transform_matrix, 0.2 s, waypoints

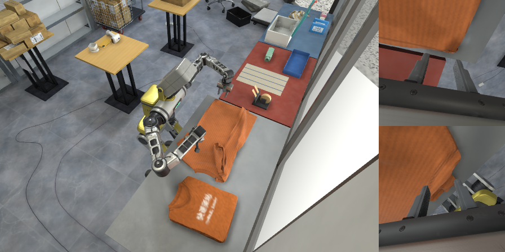R 283 -162 126, -31 8 -95, -67 -72 16, 46. L 301 379 99, -11 1 -99, -99 2 11, 46. Base. Camera 622 -901 1391, -26 55 -80, 90 43 1
right matrix: 0.671 -0.674 -0.309 0.283 -0.687 -0.722 0.084 -0.162 -0.280 0.156 -0.947 0.126; gripper: 0.046
left matrix: -0.021 -0.994 -0.107 0.301 -1.000 0.021 0.006 0.379 -0.003 0.107 -0.994 0.099; gripper: 0.046
base: 0.000 0.000 0.000

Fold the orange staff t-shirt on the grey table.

right matrix: 0.770 -0.517 -0.374 0.243 -0.517 -0.849 0.108 -0.148 -0.373 0.110 -0.921 0.106; gripper: 0.049
left matrix: -0.029 -0.997 -0.065 0.281 -1.000 0.029 0.006 0.375 -0.004 0.065 -0.998 0.084
